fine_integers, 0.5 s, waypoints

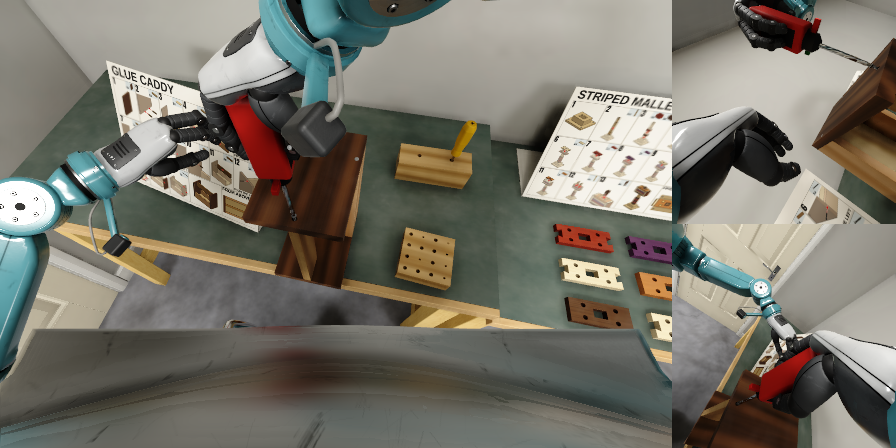R 308 73 1243, 5 -1 -100, 44 90 1, 34, tips 4 23 123, 25 68 125, 6 75 126. L 422 207 1125, 63 -42 -65, -32 62 -72, 21, tips 15 -29 124, 21 -64 126, 4 -65 125. Base. Head 0 62. Camera 94 0 1479, 47 0 -88, 0 -100 0
30759,7345,124289,6960,30109,-11,3399,399,2278,12260,2510,6813,12467,639,7541,12554,42250,20744,112479,-7753,23385,-8952,2072,1524,-2901,12428,2096,-6446,12554,443,-6501,12524,0,0,0,2,10838

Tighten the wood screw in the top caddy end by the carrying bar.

30736,7168,123603,7143,30264,-83,1988,2456,6865,10169,2026,4068,11385,455,5490,11841,42282,20754,112487,-7752,23389,-8948,2121,1477,-2834,12471,2098,-6439,12556,446,-6481,12517,2,5,0,12,10828
